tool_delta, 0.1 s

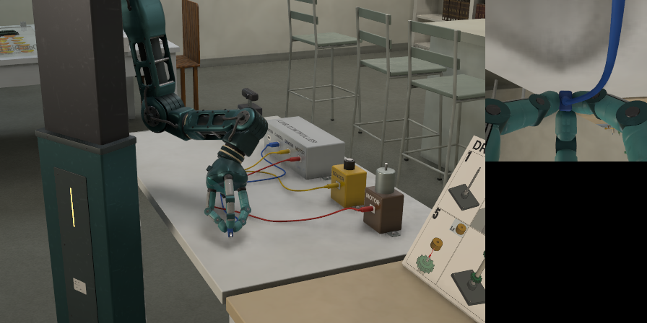R -30 641 1389, 8 69 -72, 90 -36 -25, 5, tips 0 -14 152, 11 6 152, -6 4 149. Base. Camera 1538, 0 34 94, 100 0 0

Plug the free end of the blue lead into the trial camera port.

R490507491500500500495t500512494i484491490m506496496 B500500500
